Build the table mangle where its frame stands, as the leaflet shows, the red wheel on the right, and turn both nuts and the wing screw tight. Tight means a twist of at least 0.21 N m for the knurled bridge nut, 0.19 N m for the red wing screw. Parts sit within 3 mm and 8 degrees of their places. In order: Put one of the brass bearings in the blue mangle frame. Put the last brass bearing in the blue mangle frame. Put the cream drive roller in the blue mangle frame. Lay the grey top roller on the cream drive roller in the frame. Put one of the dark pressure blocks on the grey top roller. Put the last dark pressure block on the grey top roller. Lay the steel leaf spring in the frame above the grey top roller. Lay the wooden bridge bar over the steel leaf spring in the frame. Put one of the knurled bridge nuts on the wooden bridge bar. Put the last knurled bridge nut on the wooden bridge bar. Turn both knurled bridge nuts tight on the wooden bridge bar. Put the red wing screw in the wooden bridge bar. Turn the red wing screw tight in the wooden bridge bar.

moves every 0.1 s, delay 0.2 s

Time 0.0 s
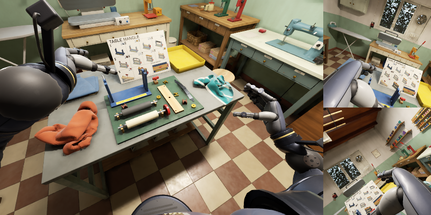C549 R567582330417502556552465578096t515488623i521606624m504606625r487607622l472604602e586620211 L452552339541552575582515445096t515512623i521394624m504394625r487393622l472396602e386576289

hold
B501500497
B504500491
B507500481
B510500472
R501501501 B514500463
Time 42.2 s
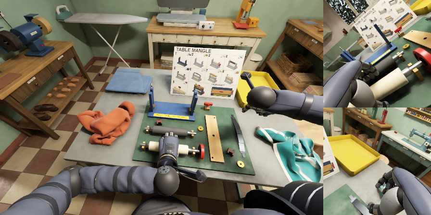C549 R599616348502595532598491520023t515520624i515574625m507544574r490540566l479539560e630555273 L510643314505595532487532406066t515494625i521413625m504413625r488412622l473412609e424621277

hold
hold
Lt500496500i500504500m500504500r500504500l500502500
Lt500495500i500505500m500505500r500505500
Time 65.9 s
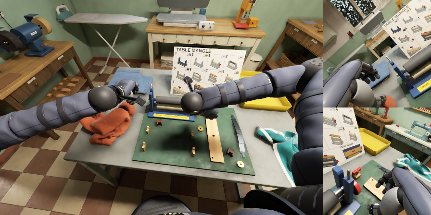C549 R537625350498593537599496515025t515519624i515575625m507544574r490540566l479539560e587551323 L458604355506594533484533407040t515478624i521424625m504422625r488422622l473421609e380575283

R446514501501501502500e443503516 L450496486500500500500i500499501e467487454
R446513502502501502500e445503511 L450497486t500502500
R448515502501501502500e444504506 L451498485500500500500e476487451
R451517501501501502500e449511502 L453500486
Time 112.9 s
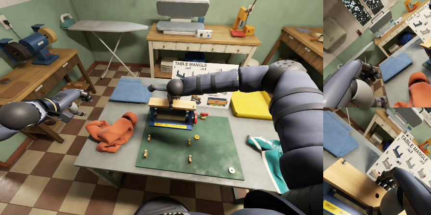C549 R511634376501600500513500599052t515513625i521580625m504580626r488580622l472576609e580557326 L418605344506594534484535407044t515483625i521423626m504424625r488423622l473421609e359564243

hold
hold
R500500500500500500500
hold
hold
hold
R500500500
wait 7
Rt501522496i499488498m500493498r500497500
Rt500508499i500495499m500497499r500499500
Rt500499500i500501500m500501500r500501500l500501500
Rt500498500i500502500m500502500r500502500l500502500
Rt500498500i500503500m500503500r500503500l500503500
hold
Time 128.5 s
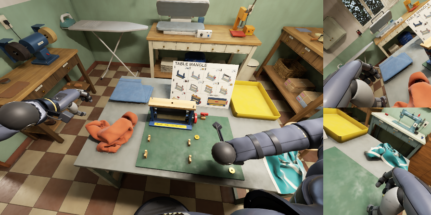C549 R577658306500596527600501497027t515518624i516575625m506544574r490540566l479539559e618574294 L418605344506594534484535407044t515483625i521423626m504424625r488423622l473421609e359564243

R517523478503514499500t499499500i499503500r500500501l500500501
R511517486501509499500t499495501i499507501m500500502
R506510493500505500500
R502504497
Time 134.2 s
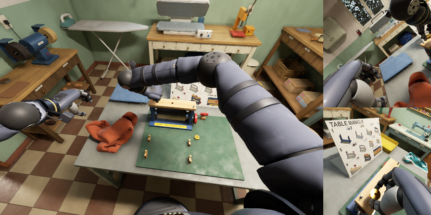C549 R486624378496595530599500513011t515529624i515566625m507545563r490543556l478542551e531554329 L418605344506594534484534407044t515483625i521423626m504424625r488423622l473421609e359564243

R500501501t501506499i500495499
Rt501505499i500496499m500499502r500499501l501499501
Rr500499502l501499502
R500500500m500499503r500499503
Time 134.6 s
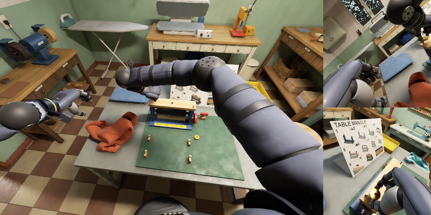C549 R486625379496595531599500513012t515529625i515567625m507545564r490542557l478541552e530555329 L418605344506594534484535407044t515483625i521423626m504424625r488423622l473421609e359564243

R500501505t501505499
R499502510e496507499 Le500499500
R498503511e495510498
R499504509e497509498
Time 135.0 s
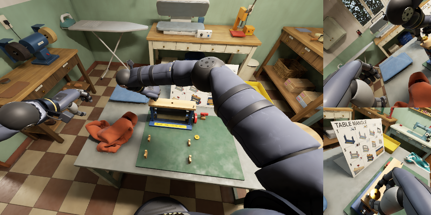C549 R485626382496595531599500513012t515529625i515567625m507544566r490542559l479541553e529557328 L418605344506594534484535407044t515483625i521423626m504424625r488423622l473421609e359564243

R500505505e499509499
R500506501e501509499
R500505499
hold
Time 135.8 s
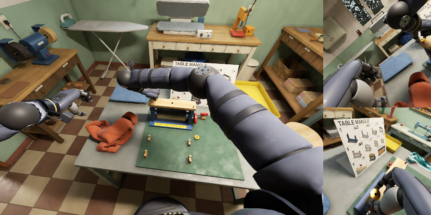C549 R485628384496595531599500513012t515529625i515567625m507544566r490542559l479541553e528562328 L418605344506594534484534407044t515483625i521423626m504424625r488423622l473421609e359564243

R500504500e502509499
R501504500e501507500
hold
Rt500504499i501496499m500500501l500500501
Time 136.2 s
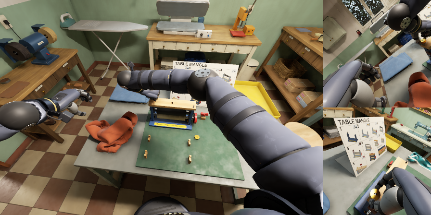C549 R485630384496595531599500513012t515529625i515566625m507544566r490542559l479541553e528564328 L418605344506594534484534407044t515483625i521423626m504424625r488423622l473421609e359564243

Rt499501500i500499500m500500501l500500501
Rt500499500i500501500m500500499l500500499e501504500
Rt500498500i500503500m500500499l500500499
Rt500497500i500504500
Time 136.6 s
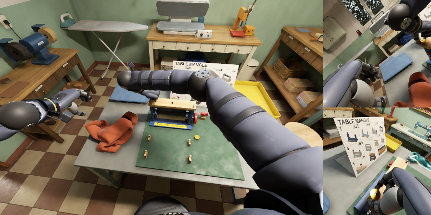C549 R485630384496595531599500513013t515527625i515567625m507544566r490542559l478541553e528565328 L418605344506594534484535407044t515483625i521423626m504424625r488423622l473421609e359564243

R500499500t500496500i500505500
Rt500491499i500506500m500500504r500500502l501499502
Rm500500506r500500503l501499504
Rt500495499m500500506r500501504
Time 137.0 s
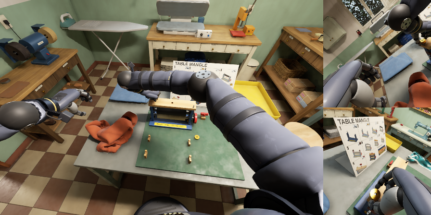C549 R485630384496595531599500513020t515523625i515572625m507544566r490542559l478541553e529565328 L418605344506594534484535407044t515483625i521423626m504424625r488423622l473421609e359564243

Rt500499500m500500505r500500502l500500503
Rr500500502l500500502 Lt500501500i500499500m500501500
Rl500500502 Lt500507501i499492501m500509497r500506498l500501500
Rr500500502 Lt500517501i497481501m501525479r501523487l502516497
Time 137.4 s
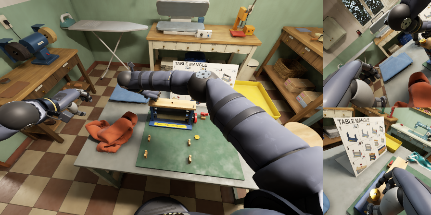C549 R485630384496595531599500513026t515518624i515575625m507544573r490542563l478540557e528565328 L418605344506594534484535407044t515483625i521423626m504424625r488423622l473421609e359564243

Rr500499501 Lt500525499i495475498m502531459r502534467l505534483
Rr500499501 Lt500523498i495479497m502523459r502529452l506538461
Rr500499501l501499501 Lm501508470r502515462l504523454
Lm501502489l501507468
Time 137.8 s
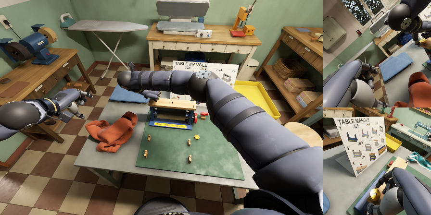C549 R485629384496595531599500513026t515518624i515575625m507544574r490541565l478540559e529565328 L418605344506594534484535407064t515506625i516399625m506455588r489457590l478455592e359564243

Rr500499501 Lm500500495
Lt501501500m500500498r500499495l500499497
hold
hold
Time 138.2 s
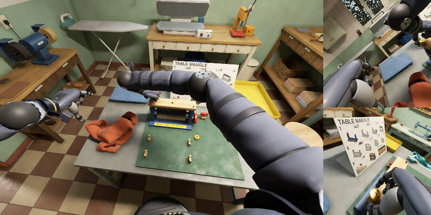C549 R485629384496595531599500513026t515518624i515575625m507544574r490540566l479539560e529565328 L418605344506594534484535407072t515512623i515394624m506457575r490460568l478461560e359564243

Lr500500499
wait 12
R500495500
R501489499e505499501
R504483498500498500500
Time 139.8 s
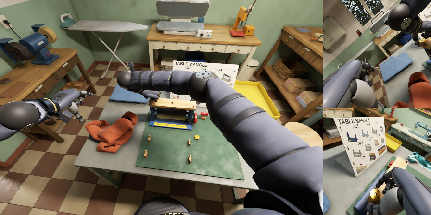C549 R485629384496595531599500513026t515518624i515575625m507544574r490540566l479539560e529565328 L418605344506594534484535407072t516512623i515394624m506457575r490460566l478461560e359564243

R508481495499497500500
R517483489499496500500
R526489482499496500500
R533497477498495500500e544489506
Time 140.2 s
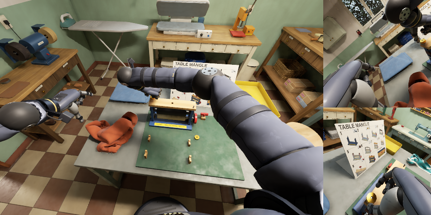C549 R489622381495595530599500517026t515518624i515575625m507544574r490540566l479539560e537562330 L418605344506594534484535407072t516512623i515394624m506457575r490460566l478461560e359564243

R538505473498494499500e546488503
R541511471498493499500e546494500
R541514470497493499500
R540517471497493499500
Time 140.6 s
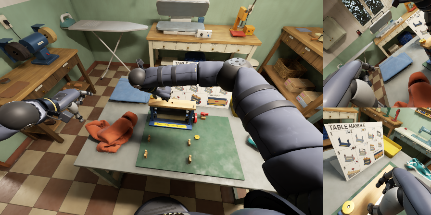C549 R502622371493596528597500525026t515518624i515575625m507544574r490540566l479539560e557557331 L418605344506594534484535407072t516512623i515394624m506457575r490460566l478461560e359564243

R540519472498493499500
R540522474498493499500
R539524476497493499500
R538527478497492499500
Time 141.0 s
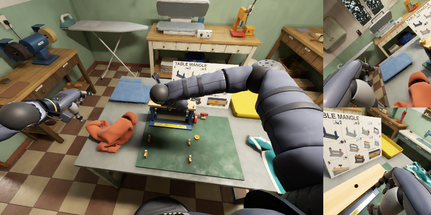C549 R522631357491597524593500537026t515518624i515575625m507544574r490540566l479539560e576559327 L418605344506594534484535407072t516512623i515394624m506457575r490460566l478461560e359564243

R537529480498492499500
R535533483498492499500
R533537486498492499500
R528540490498491498500
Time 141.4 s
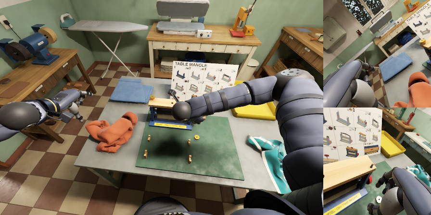C549 R538644348489598519588500548026t515518624i515575625m507544574r490540566l479539560e592563320 L418605344506594534484535407072t516512623i515394624m506457575r490460566l478461560e359564243

R523540492498492498500
R516537495498493499500
R510532497499495499500
R505522498500497500500
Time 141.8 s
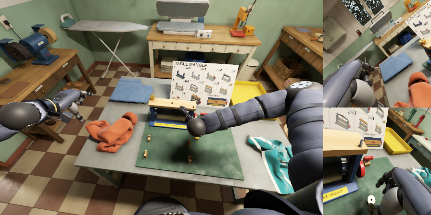C549 R548662344489598515581500558026t515518624i515575625m507544574r490540566l479539560e598570315 L418605344506594534484534407072t516512623i515394624m506457575r490460566l478461560e359564243

R501512499500498500500
hold
R500501500
hold
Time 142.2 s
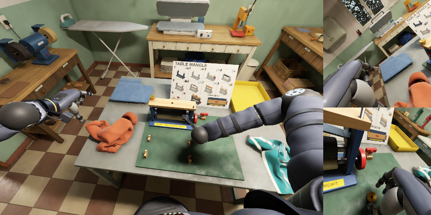C549 R549668343489598514579500561026t515518624i515575625m507544574r490540566l479539560e597573315 L418605344506594534484534407072t516512623i515394624m506457575r490460566l478461560e359564243

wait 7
R500502500
R500505500
R500509500499500500500
R500511500
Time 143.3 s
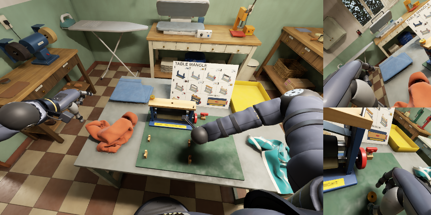C549 R550669344489598514579500561026t515518624i515575625m507544574r490540566l479539560e597573315 L418605344506594534484535407072t516512623i515394624m506457575r490460566l478461560e359564243

R500510500e495502503
R500507500
hold
hold
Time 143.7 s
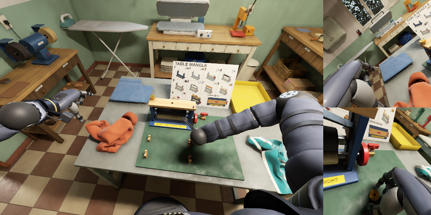C549 R550673344489599513579500561026t515518624i515575625m507544574r490540566l479539560e595575316 L418605344506594534484534407072t516512623i515394624m506457575r490460566l478461560e359564243

Rt500504500i500497500
Rt500512500i500489500
hold
Rt500504500i500495500
Rt500503499i501497499r500500499l500500499
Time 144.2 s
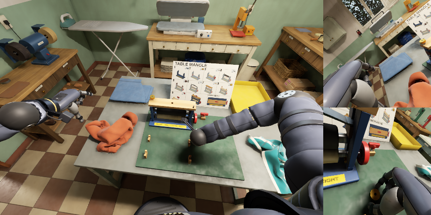C549 R550674344489599513579500561014t515527624i515567625m507544574r490540566l479539560e595575316 L418605344506594534484535407072t516512623i515394624m506457575r490460566l478461560e359564243

Rt500507498i501493498m500500497r500500497l500500498
Rt501510497i502491497l501500497
Ri501491498m500500497r500500497
Rt501510498i501490498m500500497r500500497l501501497
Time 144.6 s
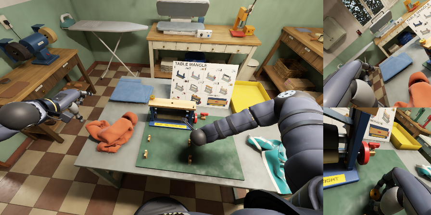C549 R550674344489599513579500561012t515528624i515566625m507544572r490540564l479539558e595575316 L418605344506594534484535407072t516512623i515394624m506457575r490460566l478461560e359564243

Rm500500497r500500497
Rm500500497r500500497l500500498
Rm500500497r500500497l500500498
hold
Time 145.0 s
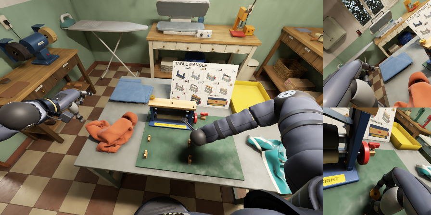C549 R550674344489599513579500561011t516528624i515566625m507544569r490540561l479540555e595575316 L418605344506594534484535407072t516512623i515394624m506457575r490460566l478461560e359564243

Rm500500497r500501497l500501498
hold
hold
Rm500501498r500501499l500501499
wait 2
Rr499501499l500501499
hold
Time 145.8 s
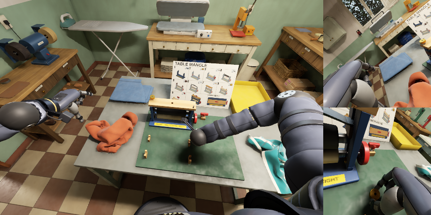C549 R550674344489599513579500561012t516528624i515566625m507545563r490542557l478541551e595575316 L418605344506594534484535407072t516512623i515394624m506457575r490460566l478461560e359564243

R500498500 L501499501
R500493500500499500500 L505497503499498500500
R500485500500495500500 L512496506498496500500t499499500i500501500
R501474500500488500500 L524497513496492500500
R501466501500483500500 L535499520494489501500t500497501i500505502
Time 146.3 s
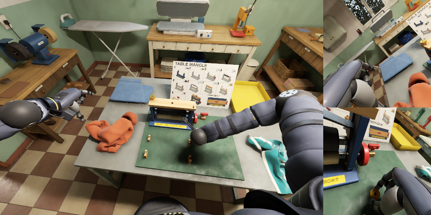C549 R550670344489599513577500563012t516528624i515566625m507545563r490542556l478542551e597573316 L421604345505594533487533407072t515512623i515395624m506457575r490460566l478461560e360565247

R501461502500479501500e532478478 L544502525492486501500t500495502
R500460503500477501500e538484469 L549506527492485500500t500492501i500508501
R500459504500476500500e535488466 L550509527492484500500
R500459506500476500500 L549510527492484499500t500496500i500504500e554505562
